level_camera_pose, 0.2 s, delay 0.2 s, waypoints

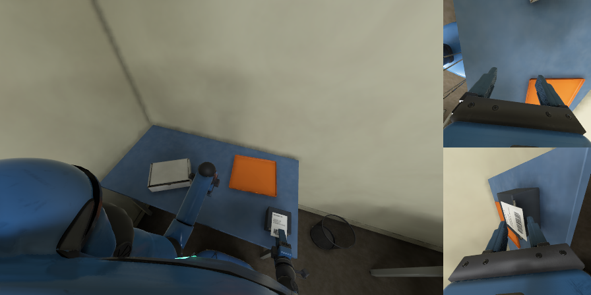R 281 845 150, 24 50 83, -13 87 -48, 42. L -54 794 379, 4 99 13, 32 -14 94, 82. Base. Camera 934, 0 77 64, 100 0 0
R570711287524550583487587452042 L487698345504599513532486594082 B500500500

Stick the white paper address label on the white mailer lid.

R570711289523551583487586451042 L486698345504599513532486594081
